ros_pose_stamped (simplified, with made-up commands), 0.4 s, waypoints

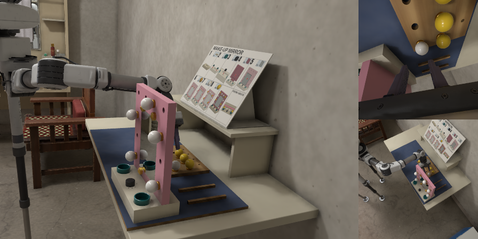R 864 -187 107, 25 -47 -85, 93 37 7, 41. Base. Camera 909 -1170 501, -2 96 -28, 100 4 7
pose: {position: {x: 0.8637, y: -0.1875, z: 0.1067}, orientation: {x: 0.548, y: 0.790, z: -0.127, w: 0.245}}
gripper: {position: 0.0415}
base: {forward: 0.0000, left: 0.0000, turn_left: 0.000}

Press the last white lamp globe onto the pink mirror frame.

pose: {position: {x: 0.8852, y: -0.1934, z: 0.0816}, orientation: {x: 0.515, y: 0.809, z: -0.151, w: 0.239}}
base: {forward: 0.0000, left: -0.0001, turn_left: 0.000}
